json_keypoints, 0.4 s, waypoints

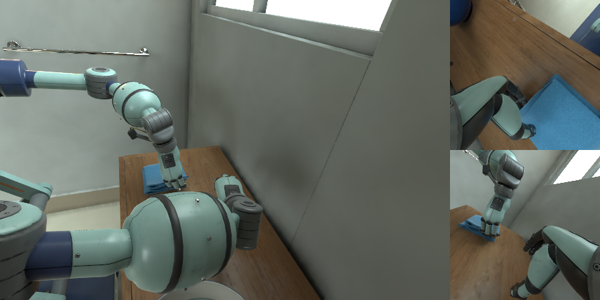R 668 -237 107, 12 41 -90, 23 87 43, 70, tips 15 4 124, 21 89 125, 4 89 125, -12 90 122. L 587 -27 48, 31 55 -78, 0 82 57, 36, tips 15 -21 125, 21 -72 126, 4 -72 125, -13 -73 122. Camera 473 -627 548, 37 76 -53, 92 -37 11
{"right": {"points": [653.2, -285.9, 216.0, 657.6, -276.4, 88.3, 678.8, -197.6, 126.7], "thumb": [14.8, 4.0, 124.5], "index": [20.7, 89.0, 125.5], "middle": [3.8, 89.2, 125.3], "ring": [-12.5, 89.8, 121.7]}, "left": {"points": [549.9, -92.6, 141.8, 587.3, -4.1, 64.6, 587.4, -50.2, 32.3], "thumb": [15.2, -21.0, 124.5], "index": [20.9, -72.3, 125.6], "middle": [4.1, -72.2, 125.4], "ring": [-12.6, -72.8, 121.7]}}

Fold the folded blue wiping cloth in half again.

{"right": {"points": [653.3, -286.0, 216.0, 657.6, -276.7, 88.1, 678.8, -197.5, 126.7], "thumb": [14.6, 4.1, 124.5], "index": [20.7, 89.2, 125.5], "middle": [3.8, 89.4, 125.3], "ring": [-12.4, 89.5, 121.6]}, "left": {"points": [549.9, -120.1, 146.9, 587.5, -31.8, 69.5, 587.5, -77.6, 37.5], "thumb": [15.1, -21.4, 124.8], "index": [21.1, -73.0, 125.1], "middle": [3.6, -72.4, 124.6], "ring": [-12.3, -73.0, 122.0]}}
